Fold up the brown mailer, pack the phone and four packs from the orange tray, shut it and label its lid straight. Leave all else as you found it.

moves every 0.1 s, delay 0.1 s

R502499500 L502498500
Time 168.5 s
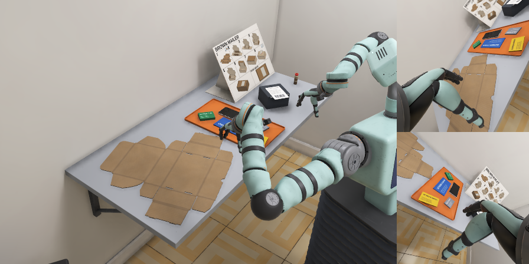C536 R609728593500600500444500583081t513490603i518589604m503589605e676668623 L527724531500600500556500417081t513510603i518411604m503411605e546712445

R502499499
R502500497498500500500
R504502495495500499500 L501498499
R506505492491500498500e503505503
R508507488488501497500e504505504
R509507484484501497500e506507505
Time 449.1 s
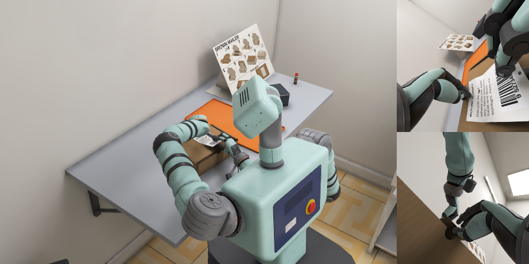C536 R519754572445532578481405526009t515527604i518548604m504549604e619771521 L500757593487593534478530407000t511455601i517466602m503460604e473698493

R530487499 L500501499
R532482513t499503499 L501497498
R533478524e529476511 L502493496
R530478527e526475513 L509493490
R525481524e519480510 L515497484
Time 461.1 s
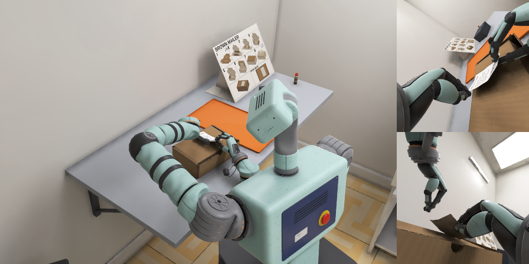C536 R517754574434531568509413548000t513537603i517546604m504547604e613777510 L492748576488593534476531408000t511459602i518462604m504461604e458688479

R501498498499500501500e500499503
R501499498498501502500i500495498
R501499498497502503500i500495498m500497499
R501499498497502503500
R501499497498501502500t500505498m500498499
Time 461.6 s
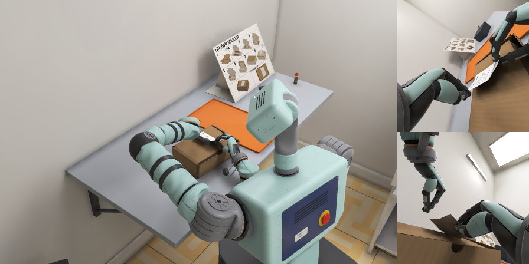C536 R517754573434531568512415551000t513537603i517546604m503547605e612777509 L492748576488593534476531408000t511459602i518462604m504461604e458688479

R501499498i500496499
Rt500504499m500499500
Ri500497499
Rt500503499
Rt500501499i500499499 L504498505
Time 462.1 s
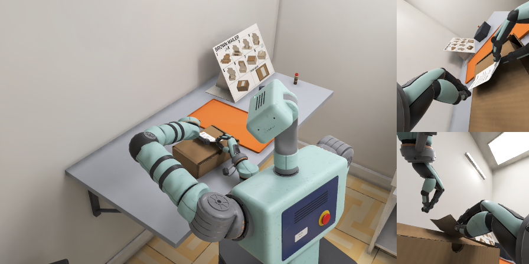C536 R517754573434531568514416552000t513536604i517545605m503547605e612777508 L492748576488593534476531408000t511459602i518462604m504461604e458688479

Rt500500499i500499500m500500499 L509499516500499500500
Rt500499500i500499500 L515501527
Rt500503499i500498499 L520504534
Rt501507498i500496498m500498499 L522506533e543511525
Rt501508497i500496498m500497499 L520508525
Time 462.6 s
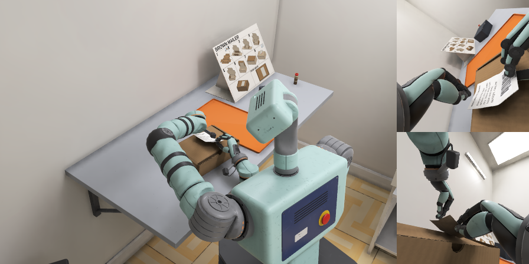C536 R517754573434532568514416552000t513535603i518545605m503547604e612777508 L499750589488593533476530408000t511459602i518462604m504461604e469690487

L513510515501499500500
Ri499495498 L505512506
L501512500
L500513498
L500510499
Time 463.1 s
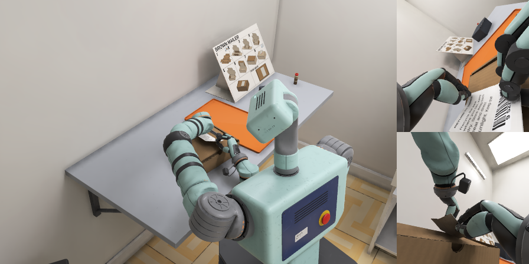C536 R517754573434532568514416552000t513536603i517545604m503546604e612777508 L504756595488593534477530408000t511459602i518462604m504461604e481697493

hold
L500501498
L500495498
L505493493
L514494484
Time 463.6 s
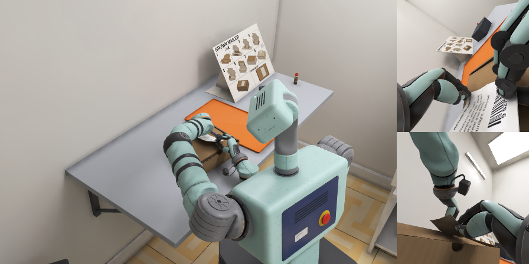C536 R517754573434532568514416552000t513536603i517545604m503546604e612777508 L505756595488593534477531408000t511459602i518462604m504461604e480697493

L515499482
L508507489e499503500
L502509496
L500506498
hold
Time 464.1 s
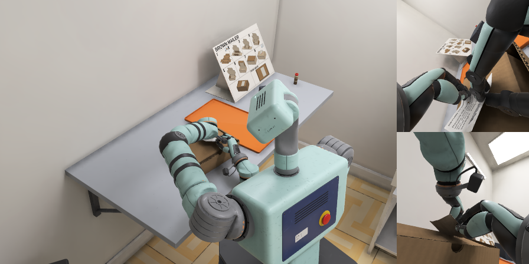C536 R518754573434531568514416552000t513536603i517545604m503546604e612777508 L509757590488593535477531408000t511459602i518462604m504461604e478697492

hold
L500502500495502501500
Rt501506498i500496499m500499500 L500497500492504502500
R499498499t500502500i500499500 L499493500492504501500
R497498499t500499500i500501500m500501500 L499489501492504501500
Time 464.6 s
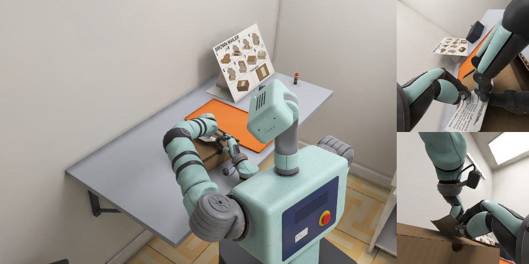C536 R517754573434532568514416552000t513536603i517545605m503547605e612777508 L508757590488595528474524407000t511459602i518462604m504461604e481694493

R496497499t500498500m500501500 L495489500491505501500
R497497498t500498500i500502500m500502500 L491493499490506501500
Rt500497500i500503500m500503500 L489496500490506501500
R499498499t500497500i500502500 L489497500490505501500
L487500499494503501500
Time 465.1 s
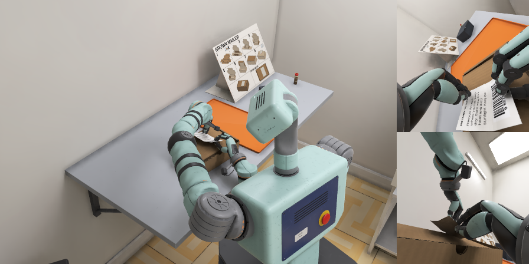C536 R516754573434532568514416552003t513533603i517548605m503549605e610777508 L504754591488599511464506407000t511459602i518462604m504461604e485698494

Rt500498500 L485503498
L489509497500500500500
L496513497
L500509498
L500504498
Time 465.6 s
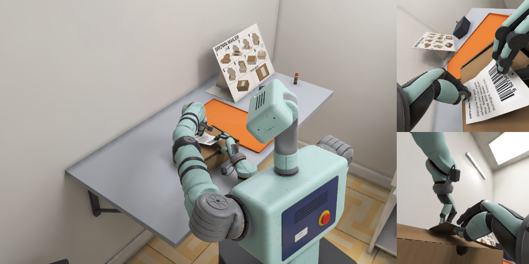C536 R516754573434531568514416552006t513530603i517549605m503550605e610777509 L499757591488599508462503407000t511459602i517463604m504461604e488704495

Rt500502500 L500498498
Rt500502499 L498492496
Rt500502499 L491491489
L485494482
L488503485
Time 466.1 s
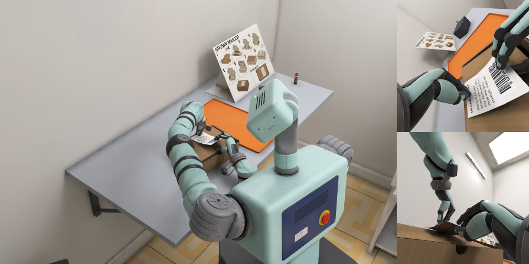C536 R516754573434532568514416552004t513532603i517549605m503550605e610777509 L497756589487599507462502407000t511459602i518463604m504461604e483701494

Rt499501500 L495510493
L500508498
L501504498e503502502
L501498498e501497501
L502491497e498493500
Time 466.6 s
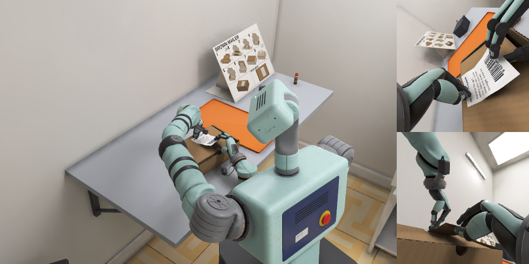C536 R516754573434531568514416552005t513532603i517549605m503551605e610777509 L495757586488599508462502407000t511459602i517463604m504461604e477700492

Rm500499499 L510490489
L517496481
L512505485
L504511493
L500509498
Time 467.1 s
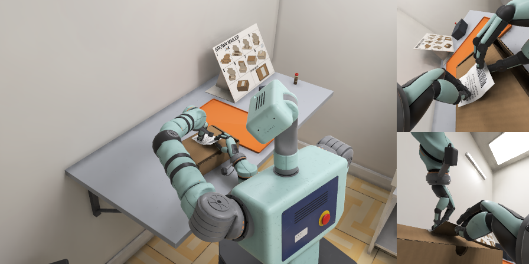C536 R516754573434531568514416552005t512532603i517549605m503550604e610778509 L500757581487599508462503407000t511459602i517463604m504461604e473694490

Rt501501500 L500504499
L500497499
L501491500
Rm500500501 L508490507
L515495512
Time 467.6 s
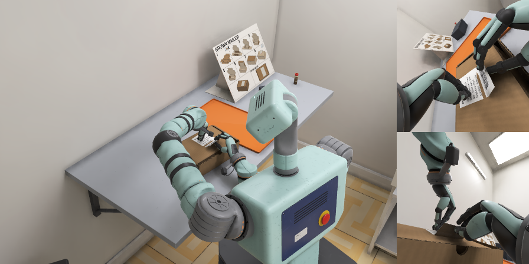C536 R516754573434532568514416552005t512532603i517549605m503551604e610778509 L501756583488599507462502407000t511459602i517463604m504461604e475695491

Rt501501500m500499500 L511505509
L504512502
Rt501501500 L500509499
hold
hold
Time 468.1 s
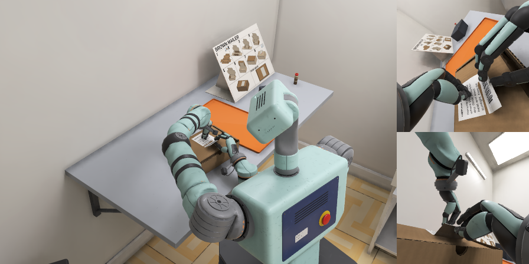C536 R516754573434531568514416552005t513532604i517549605m503550605e610778509 L504757586488599508463503407000t511459602i517463603m504461604e480698493

L500506498
Rt501501499
hold
R500499500499500500500
R499497499494500495500t501502499
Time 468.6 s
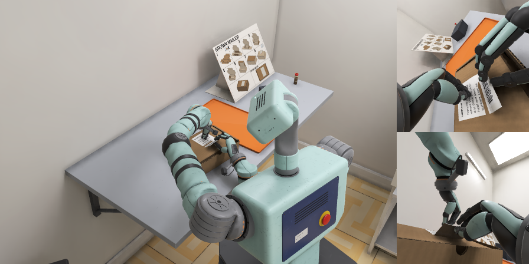C536 R516754573434532568514416552005t513532603i517549605m503550605e610778509 L504757586488599508463503407000t511459602i517464603m504461604e480698493

R498496499489500489500
R498496499487500487500e490499506
R499497498486500487500e489498509
R500498498486500487500t502501500
R501499497487500487500m500499499
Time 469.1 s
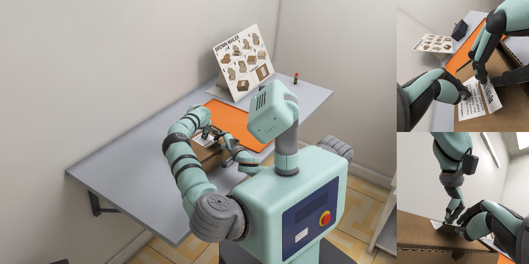C536 R516754573443558559498428569004t512533603i517549605m503551605e606777511 L504757586488599508463503407000t511459602i517464603m504461604e480698493

R502499495490500490500
R504498494494500493500
R507497491497500496500t503501500
R509497490t501499500
R509497491t499496501i500502500m500501501
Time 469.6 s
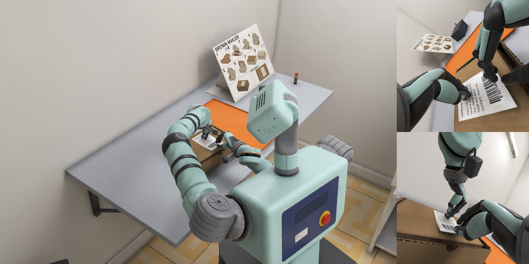C536 R518754569452572550489438578004t514533603i517549605m503550604e601778510 L504757586488599508463503407000t511459602i517464603m504461604e480698493

R508496491t498495501
R505497494500500500500i500502501m500502501
Rt499497501e503499503
hold
Ri501501500
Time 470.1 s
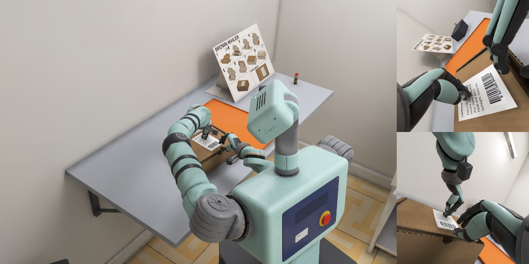C536 R521753566452572550489438578011t513528604i517551605m503552605e604778508 L504757586488599508463503407000t511459602i517464603m504461604e480699493

hold
hold
R499499500
hold
hold
hold
